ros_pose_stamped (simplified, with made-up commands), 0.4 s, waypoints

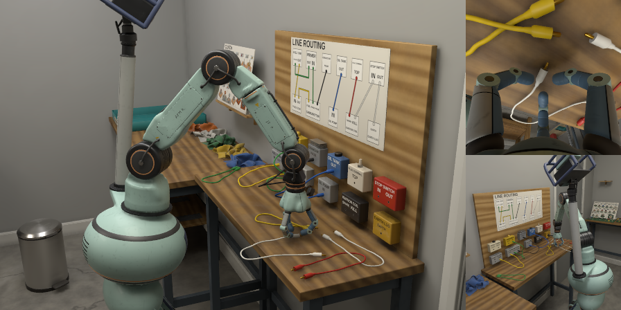R 365 -260 18, 0 -1 -100, -1 -100 1, 32, tips 0 -24 133, 21 12 133, -21 12 133. Base. Camera -288 -1510 714, 33 90 -29, 94 -35 -2
pose: {position: {x: 0.3647, y: -0.2599, z: 0.0177}, orientation: {x: 1.000, y: -0.004, z: 0.000, w: 0.004}}
gripper: {position: 0.0324}
thumb: {thumb_x: 0.0000, thumb_y: -0.0244, thumb_z: 0.1326}
index: {index_x: 0.0206, index_y: 0.0122, index_z: 0.1327}
middle: {middle_x: -0.0210, middle_y: 0.0119, middle_z: 0.1327}
base: {forward: 0.0000, left: 0.0000, turn_left: 0.000}

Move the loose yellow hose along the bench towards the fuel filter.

pose: {position: {x: 0.3664, y: -0.2590, z: 0.0681}, orientation: {x: 1.000, y: -0.026, z: 0.001, w: 0.000}}
gripper: {position: 0.0320}
thumb: {thumb_x: 0.0000, thumb_y: -0.0246, thumb_z: 0.1320}
index: {index_x: 0.0208, index_y: 0.0124, index_z: 0.1328}
middle: {middle_x: -0.0210, middle_y: 0.0118, middle_z: 0.1328}
base: {forward: 0.0000, left: -0.0002, turn_left: 0.000}
